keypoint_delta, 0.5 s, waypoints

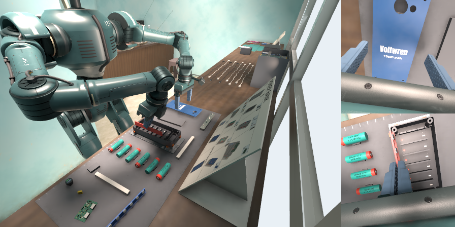R -84 376 503, -30 94 18, 52 0 85, 2. L 72 417 748, 0 100 0, -61 0 -80, 100. Base. Camera 462, 1 54 84, 100 -2 0

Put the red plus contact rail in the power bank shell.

R500500500502500503498500496 L503502505506500496494499504 B500500500
